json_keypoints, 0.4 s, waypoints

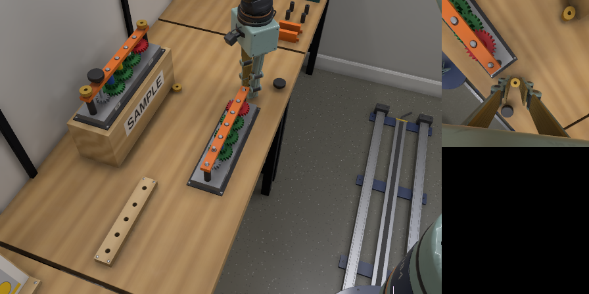R 619 -431 28, 0 0 -100, 71 -70 0, 26. Camera 379 448 878, 22 -58 -78, -94 -35 0
{"arm": {"points": [619.2, -431.5, 148.0, 602.7, -415.1, 28.0, 635.7, -447.8, 28.0]}}

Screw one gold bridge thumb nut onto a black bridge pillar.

{"arm": {"points": [619.6, -420.2, 216.2, 612.2, -413.4, 96.2, 626.4, -427.5, 96.2]}}
